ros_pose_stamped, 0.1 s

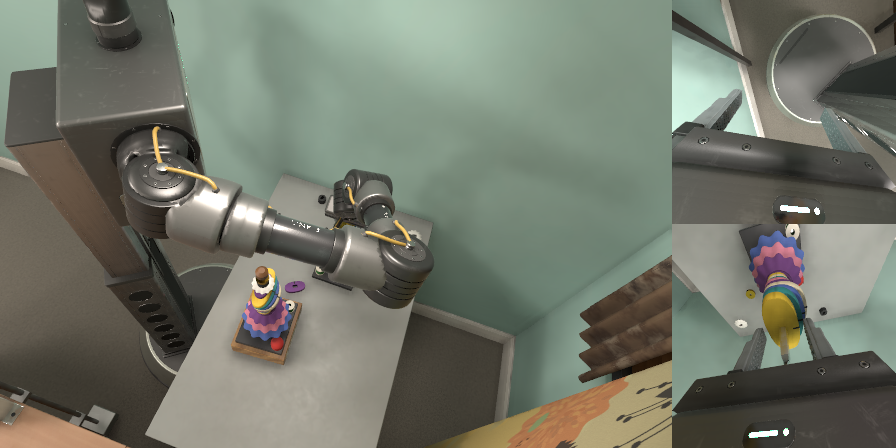R 462 -128 996, 20 27 -94, -81 59 0, 53. L 44 164 670, 30 -22 -93, -86 -48 -16, 110. Base. Camera 153 -683 1967, 24 48 -84, 95 -30 9
right_pose: {position: {x: 0.4621, y: -0.1275, z: 0.9960}, orientation: {x: -0.448, y: 0.877, z: 0.077, w: 0.155}}
right_gripper: {position: 0.0532}
left_pose: {position: {x: 0.0443, y: 0.1640, z: 0.6696}, orientation: {x: 0.839, y: -0.511, z: 0.186, w: 0.015}}
left_gripper: {position: 0.1100}
base: {forward: 0.0000, left: 0.0000, turn_left: 0.000}

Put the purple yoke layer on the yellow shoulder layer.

right_pose: {position: {x: 0.4611, y: -0.1292, z: 1.0029}, orientation: {x: -0.448, y: 0.877, z: 0.078, w: 0.155}}
